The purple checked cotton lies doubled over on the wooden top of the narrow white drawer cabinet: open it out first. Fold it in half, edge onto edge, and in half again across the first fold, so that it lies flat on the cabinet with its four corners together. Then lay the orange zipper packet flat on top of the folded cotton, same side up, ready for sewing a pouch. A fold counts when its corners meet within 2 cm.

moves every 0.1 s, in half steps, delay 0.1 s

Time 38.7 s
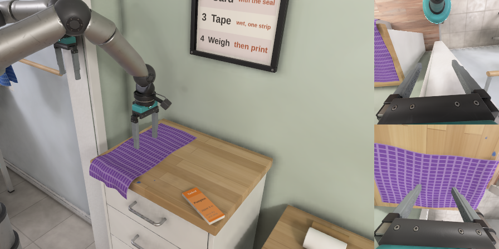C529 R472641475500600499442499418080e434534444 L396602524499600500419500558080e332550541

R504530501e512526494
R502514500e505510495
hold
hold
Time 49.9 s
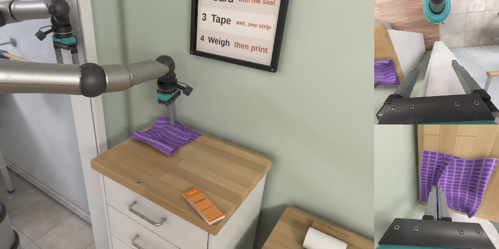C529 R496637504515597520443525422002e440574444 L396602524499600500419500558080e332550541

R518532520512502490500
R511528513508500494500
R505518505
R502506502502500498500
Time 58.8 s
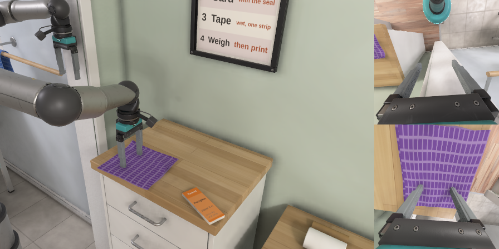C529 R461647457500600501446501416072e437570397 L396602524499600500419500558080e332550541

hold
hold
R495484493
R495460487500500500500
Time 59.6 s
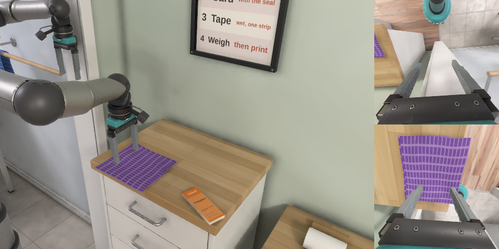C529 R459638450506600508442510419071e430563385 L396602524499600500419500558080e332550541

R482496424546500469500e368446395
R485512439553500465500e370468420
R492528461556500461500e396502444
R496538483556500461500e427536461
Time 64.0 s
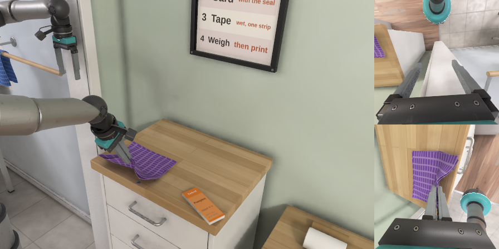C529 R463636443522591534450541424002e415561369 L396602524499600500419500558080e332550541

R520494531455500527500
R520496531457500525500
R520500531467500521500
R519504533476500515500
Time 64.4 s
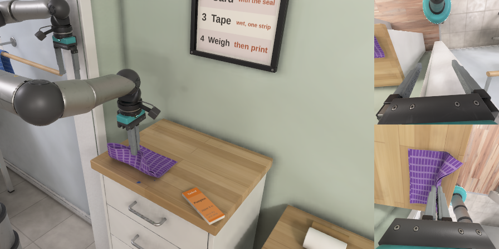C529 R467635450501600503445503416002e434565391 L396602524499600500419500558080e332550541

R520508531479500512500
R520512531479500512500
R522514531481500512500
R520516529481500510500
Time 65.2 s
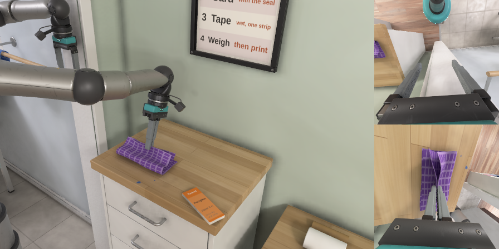C529 R476640463481594471449465421002e442573431 L396602524499600500419500558080e332550541

R505512507488500506500
hold
hold
R501500496
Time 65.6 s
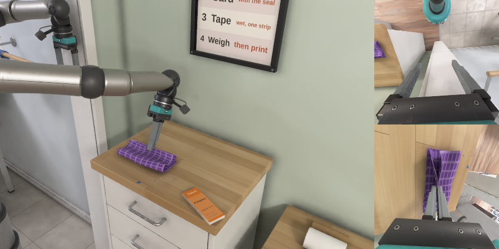C529 R477642465476590464451456425002e440576445 L396602524499600500419500558080e332550541

hold
hold
R501498504502498498525
R506492510505498497500
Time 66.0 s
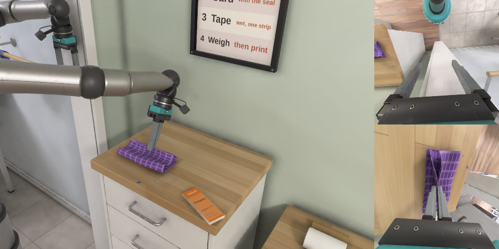C529 R477642465476590464451457425002e440575444 L396602524499600500419500558080e332550541

R510482519510500494500
R515472526517500489500
R517460524521500486500
R514448520524500485500
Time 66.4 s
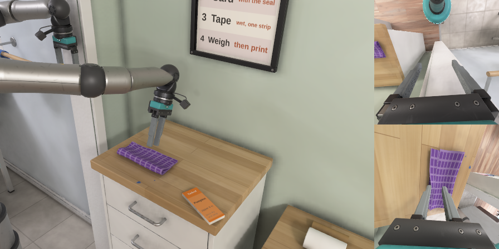C529 R479639468481594470449465421027e441573441 L396602524499600500419500558080e332550541

R509448514521500486500
R506456510517500489500
R505476505510500494500
R502492502
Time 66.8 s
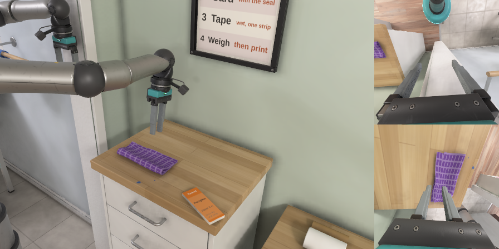C529 R481628472491598485447483417027e443568429 L396602524499600500419500558080e332550541

hold
hold
R503506476504502499478
R507514450507502497500
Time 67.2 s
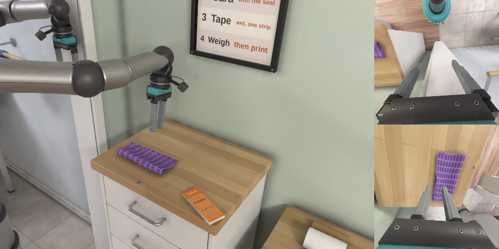C529 R481627472492599487447484417027e443567429 L396602524499600500419500558080e332550541

R510520426510504494500
R511520414512504492500
R509520412512504492500
R510522418512504494500
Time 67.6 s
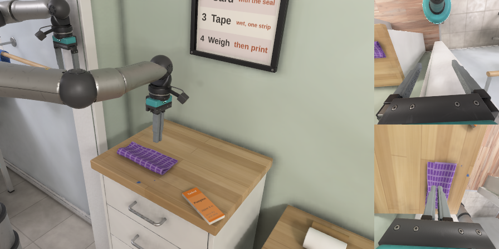C529 R483631458496600493444492418001e441568411 L396602524499600500419500558080e332550541

R508526438509504496500
R505528458
R502530474
R502528482
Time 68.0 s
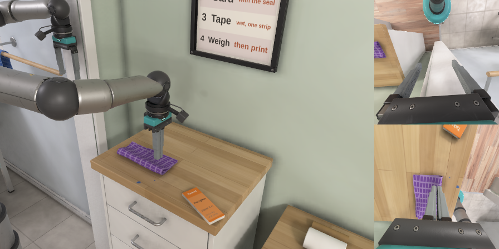C529 R484636444499600500442499419001e437567398 L396602524499600500419500558080e332550541

R503518488
R501506496
hold
hold
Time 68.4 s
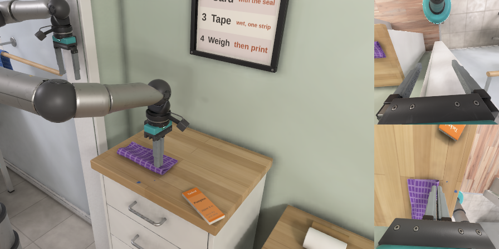C529 R485640441499600500442499419001e437568397 L396602524499600500419500558080e332550541

R500508500502500498500
R502516500
R502514500500500498500
R503508505
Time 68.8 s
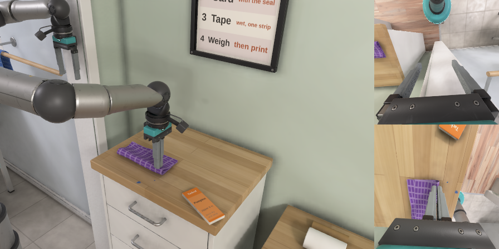C529 R485642441500600500442500419001e437568396 L396602524499600500419500558080e332550541

R505504507
R506504510
R506502510
R506500510
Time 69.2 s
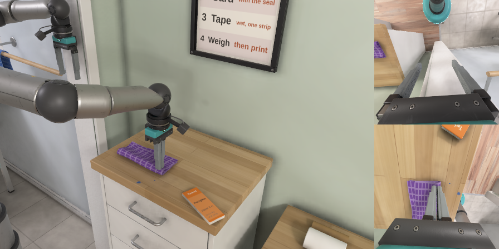C529 R486643442501600500442501419001e437568398 L396602524499600500419500558080e332550541

R505500505
R502500502
hold
hold
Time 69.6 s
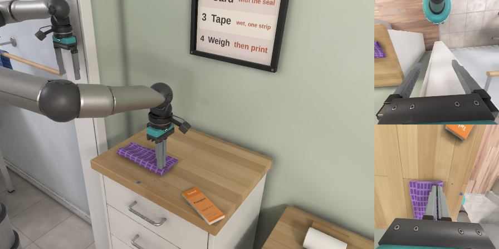C529 R487643444501600500442501419001e438569400 L396602524499600500419500558080e332550541

R500492500
R502484502500500502500
R505480507
R508482512
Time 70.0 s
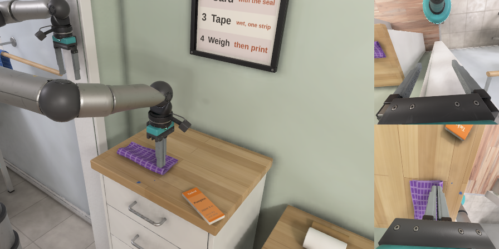C529 R487642444500600500442500419001e438569400 L396602524499600500419500558080e332550541

R506490508
R502496502
hold
hold
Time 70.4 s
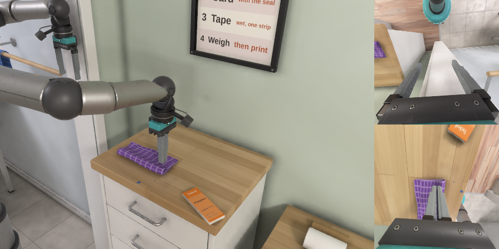C529 R488639445500600500442500419001e438568401 L396602524499600500419500558080e332550541

R510502510494500501529
R521506523487500501500e518502557
R529506533483500502500
R533506536481500502500
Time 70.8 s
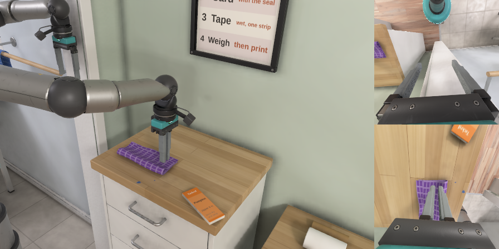C529 R490640448499600496442496419013e440569407 L396602524499600500419500558080e332550541

R526512530483500502500
R521514525485500501500
R516518518489500502500
R509518514492500500500
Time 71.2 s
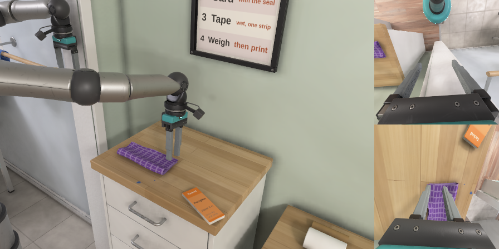C529 R496642454497599484442485420030e443572427 L396602524499600500419500558080e332550541

R505512507
hold
hold
hold
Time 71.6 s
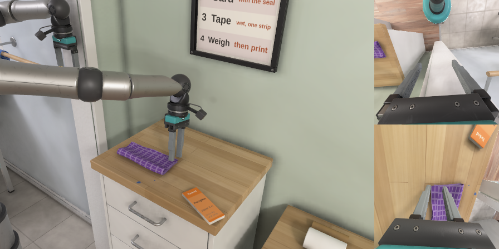C529 R497644456497598480442482421030e442574435 L396602524499600500419500558080e332550541

hold
R502504500
R502508502500502500500
R502508502
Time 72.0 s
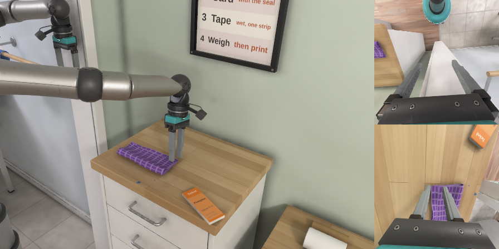C529 R498644456497598480442482421030e442574435 L396602524499600500419500558080e332550541

R502506502
hold
R500502500
hold
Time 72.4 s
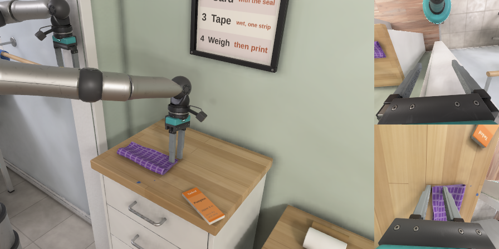C529 R498646457497598480441482421030e441575437 L396602524499600500419500558080e332550541

R500502500
hold
hold
hold
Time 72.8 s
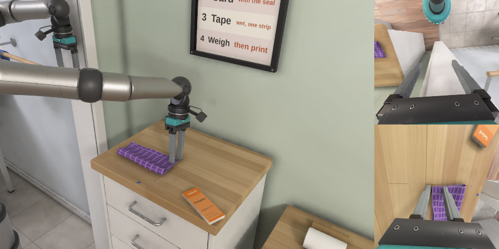C529 R498646457497598480441482421030e441575437 L396602524499600500419500558080e332550541

hold
R500502500
hold
R500504500502500502500
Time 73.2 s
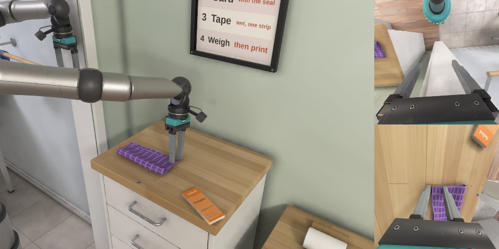C529 R498646457497598480441482421030e441575437 L396602524499600500419500558080e332550541

hold
R500504500
hold
hold
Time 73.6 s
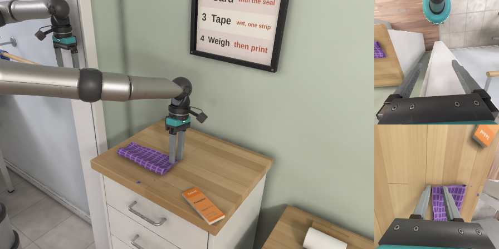C529 R498646457496598481441482421030e441575438 L396602524499600500419500558080e332550541

R500504500498498500484
hold
R498502498498500500500
R499500496498500498497
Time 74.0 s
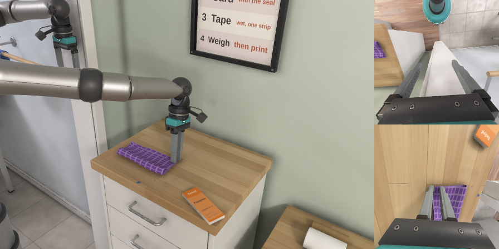C529 R498647457496598480442482421014e441575439 L396602524499600500419500558080e332550541

R500500498
R500500500500500500500
hold
hold
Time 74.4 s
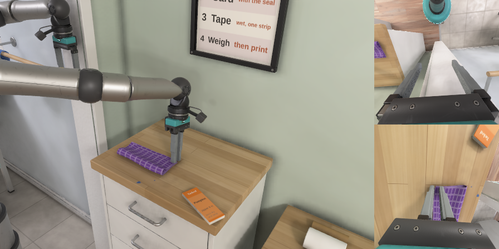C529 R498647456497598480442482421012e441575437 L396602524499600500419500558080e332550541

hold
R500496500
R500492500502500500500
R498490498508500502500
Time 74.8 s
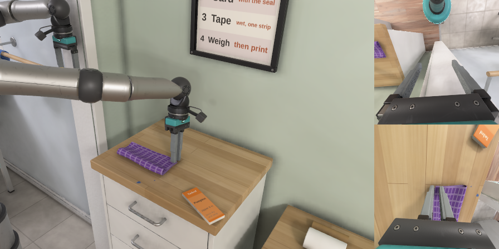C529 R498646456497598480442482421012e442575437 L396602524499600500419500558080e332550541

R497492495514500501500
R499496496512500501500
hold
R500500502
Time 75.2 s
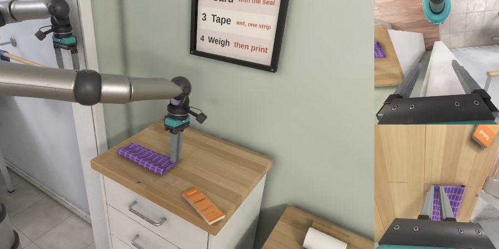C529 R497645456496599487442487419012e442573430 L396602524499600500419500558080e332550541

hold
R500500500500500500516
hold
R498502500
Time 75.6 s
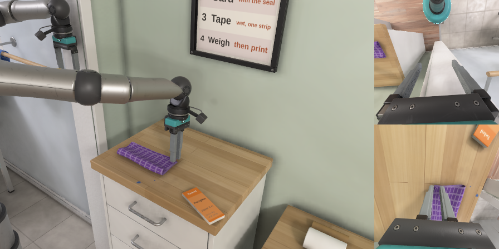C529 R497645456496599487442487420020e442573430 L396602524499600500419500558080e332550541

hold
R498506498
R500508500
R500506500
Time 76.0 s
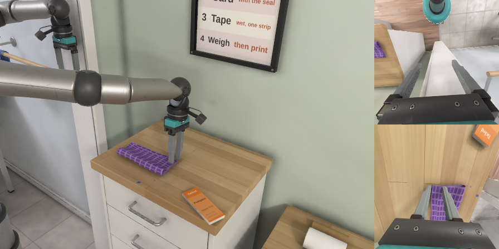C529 R497646456496599487442487420028e442574430 L396602524499600500419500558080e332550541

R500504500
hold
hold
hold
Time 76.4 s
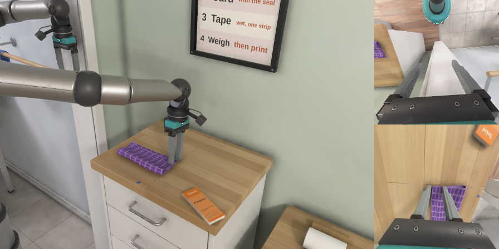C529 R497646456496599487442487420028e442574430 L396602524499600500419500558080e332550541

hold
hold
R500502500498500500500
hold
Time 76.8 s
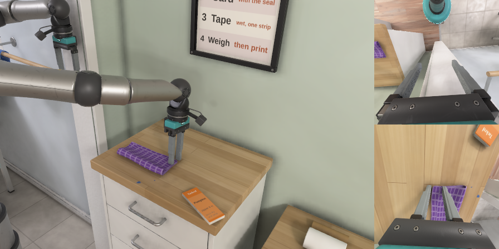C529 R497647456496599487442487420028e442574430 L396602524499600500419500558080e332550541

R500502500
R500502500
hold
hold
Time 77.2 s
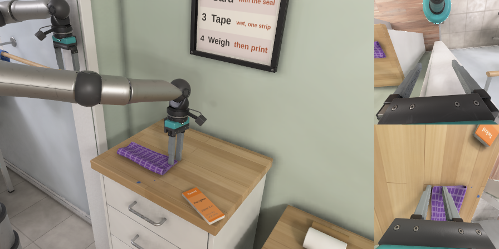C529 R497647456496599486442487420028e442574431 L396602524499600500419500558080e332550541

hold
R500502500500500502487
hold
R500502500500500500500
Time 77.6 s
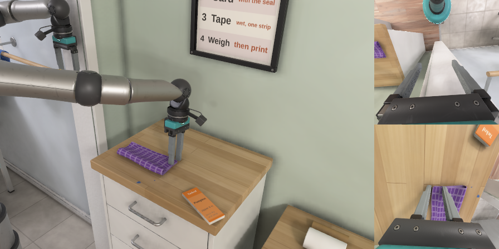C529 R497647456495599486442486420024e442574431 L396602524499600500419500558080e332550541

hold
hold
hold
hold
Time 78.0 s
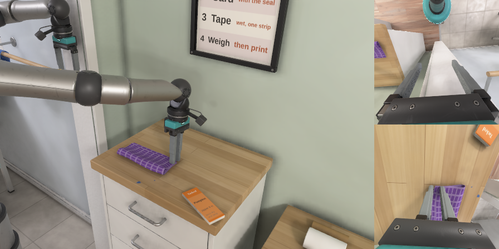C529 R497647456496599486442486420016e442574431 L396602524499600500419500558080e332550541

hold
hold
hold
hold
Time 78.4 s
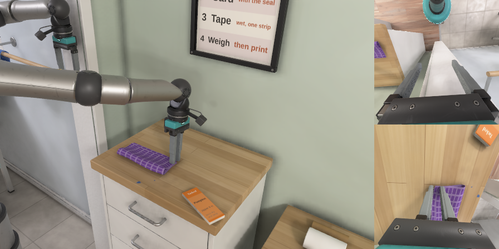C529 R497647456496599486442486420016e442574431 L396602524499600500419500558080e332550541

R500500498
hold
hold
hold
hold
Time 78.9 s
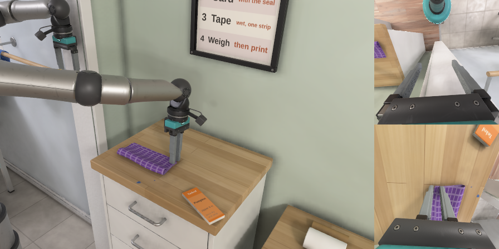C529 R497647456496599486442486420016e442574431 L396602524499600500419500558080e332550541

hold
hold
R500500500
hold
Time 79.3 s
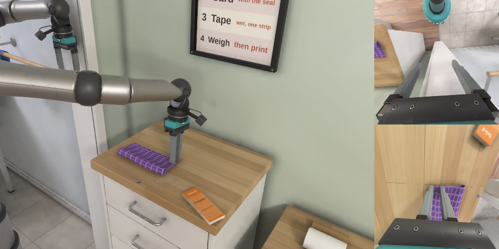C529 R497647456496599486442486420016e442574431 L396602524499600500419500558080e332550541

hold
hold
hold
hold
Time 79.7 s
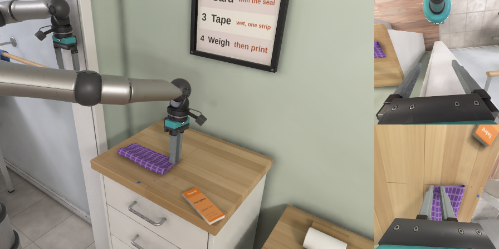C529 R497647456496599486442486420015e442574431 L396602524499600500419500558080e332550541

hold
hold
R500500500500500500495
hold
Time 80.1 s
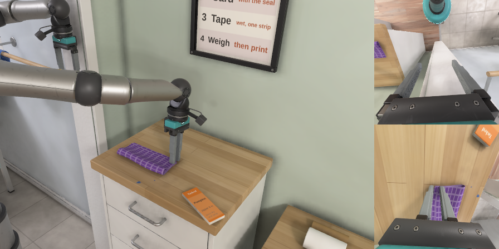C529 R497647456496599486442486420015e442574431 L396602524499600500419500558080e332550541

hold
R500500500
hold
hold
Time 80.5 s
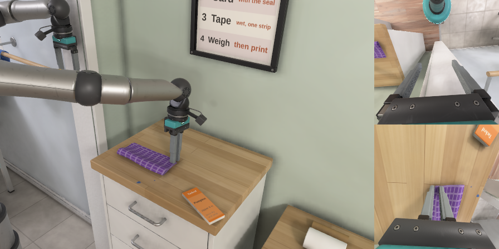C529 R497646456496599486442486420011e442574431 L396602524499600500419500558080e332550541

hold
hold
R500500500
hold
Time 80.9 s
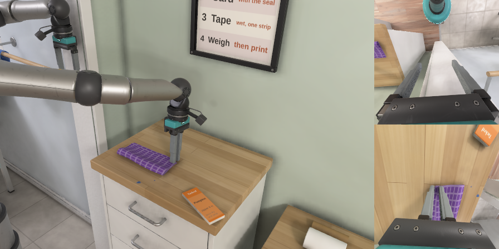C529 R497646456496599486442486420011e442574431 L396602524499600500419500558080e332550541

R500498500
hold
hold
hold
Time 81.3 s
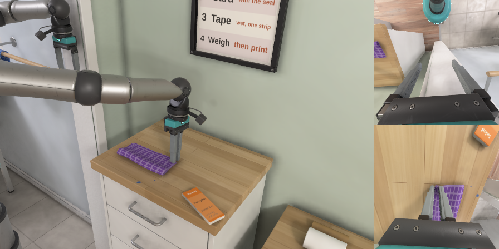C529 R497646456496599486442486420011e442574431 L396602524499600500419500558080e332550541

hold
hold
R500498500
hold
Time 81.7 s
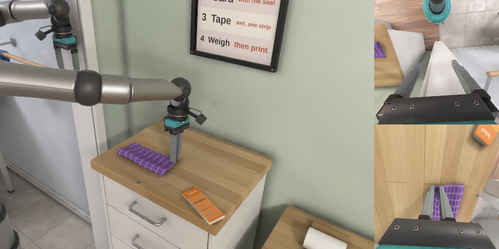C529 R497646456496599486442486420011e442574431 L396602524499600500419500558080e332550541

hold
hold
R502500502
R503500505
R505498507
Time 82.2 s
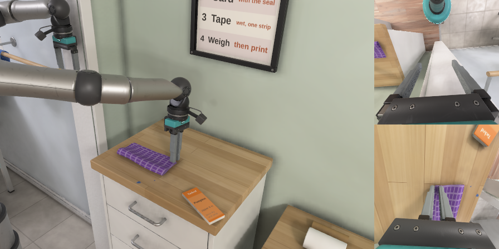C529 R497646456496599486442486420011e442574431 L396602524499600500419500558080e332550541

R506494510
R506488510
R506480508502500500500
R509464504513500497500
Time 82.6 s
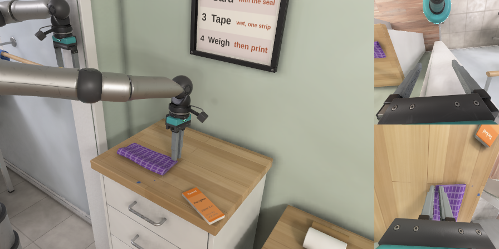C529 R498644458496599486442486420010e442574435 L396602524499600500419500558080e332550541

R510456502522500495500
R507468497515500497500
hold
R501500504
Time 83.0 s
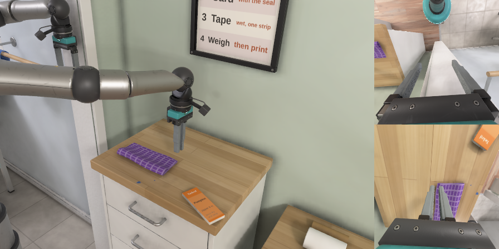C529 R500637458498600497442496419010e443570427 L396602523499600500419500558080e332550541

hold
hold
hold
hold
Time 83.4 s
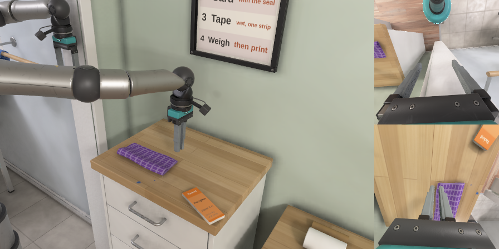C529 R500637458498600497442496419010e443570428 L396602524499600500419500558080e332550541

R506500481499504496540
R514500458494508490540
R521498435490514488540
R528498422489516483540
